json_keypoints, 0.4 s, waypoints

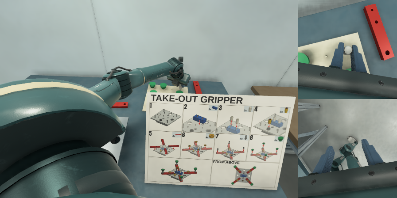R 310 -421 167, 0 0 -100, -68 -73 0, 60. L 675 479 47, 56 15 -81, 26 -97 0, 16. Base. Head 50 40. Camera 84 65 524, 49 59 -64, 76 -64 0
{"right": {"points": [309.2, -420.6, 286.8, 336.9, -391.4, 166.8, 282.3, -450.4, 166.8]}, "left": {"points": [607.2, 461.2, 144.1, 679.5, 461.9, 46.6, 670.1, 497.0, 46.6]}, "base": [0.0, 0.0, 0.000], "head": [0.871, 0.699]}

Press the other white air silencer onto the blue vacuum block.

{"right": {"points": [309.1, -420.5, 286.9, 336.7, -391.3, 167.0, 282.2, -450.3, 166.9]}, "left": {"points": [508.8, 500.2, 183.6, 575.5, 477.3, 85.9, 579.2, 497.2, 86.0]}}
